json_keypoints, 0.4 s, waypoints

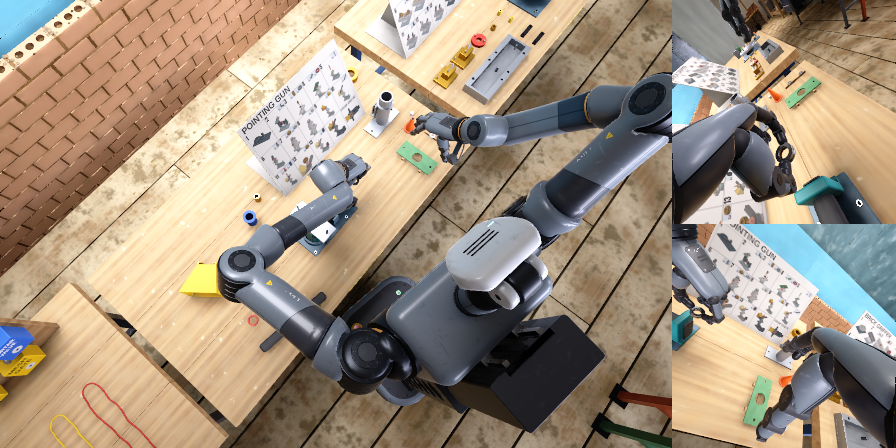R 392 -319 257, 0 0 -100, 100 0 0, 96, tips 17 -13 122, 29 106 123, 6 107 125, -18 107 121. L 481 -116 143, 3 1 -100, -17 99 0, 11, tips 17 -27 107, 26 -65 109, 6 -44 66, -13 -41 58. Base. Camera 135 242 1302, 22 -19 -96, -64 -77 0
{"right": {"points": [391.8, -318.7, 377.3, 333.8, -318.6, 257.3, 449.8, -318.6, 257.3], "thumb": [16.8, -12.7, 121.9], "index": [29.1, 106.0, 123.5], "middle": [5.6, 107.0, 124.6], "ring": [-18.0, 106.8, 121.1]}, "left": {"points": [477.5, -116.4, 262.9, 478.4, -100.4, 143.0, 483.5, -130.8, 142.9], "thumb": [16.9, -26.8, 107.4], "index": [25.6, -64.6, 109.1], "middle": [5.6, -43.8, 65.6], "ring": [-13.4, -41.4, 58.2]}, "base": [0.0, 0.0, 0.000]}

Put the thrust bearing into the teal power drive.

{"right": {"points": [391.9, -318.2, 377.5, 333.9, -318.2, 257.5, 449.9, -318.2, 257.5]}, "left": {"points": [468.3, -36.4, 292.4, 471.8, -25.8, 172.5, 471.3, -45.8, 172.4], "thumb": [18.9, -28.9, 107.4], "index": [25.5, -60.2, 106.8], "middle": [5.6, -44.8, 64.6], "ring": [-13.4, -42.4, 58.2]}}
